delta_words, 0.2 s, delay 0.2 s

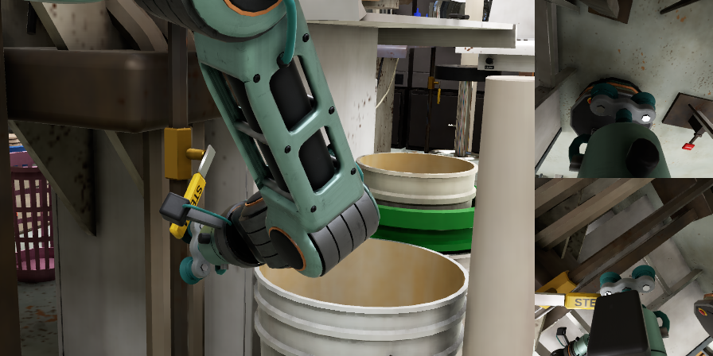R -85 254 777, -55 39 74, 6 90 -43, 40. L -360 80 733, 0 100 0, 88 0 -47, 40. Camera 747, 0 21 98, 100 -2 0

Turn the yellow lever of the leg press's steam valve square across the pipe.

R left 23 up 32 near 26 tipaway 5 tipleft 4 L right 0 tipaway 0
